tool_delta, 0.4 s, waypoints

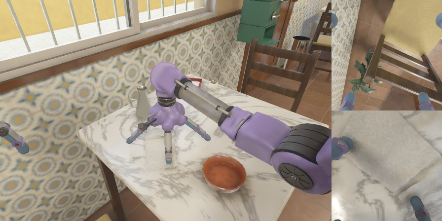R -7 548 563, 0 100 0, -1 0 100, 145, tips 0 -83 179, 143 0 160, 0 82 179, -146 0 158. L -441 328 301, -8 100 0, 94 7 35, 195, tips 0 110 179, 110 0 179, 0 -110 179, -110 0 179. Camera 1326, -2 58 81, 100 3 0

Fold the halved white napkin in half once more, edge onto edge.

R499500512500500500501t500500500i504500496m500501500r500500500 L500500500499500500500
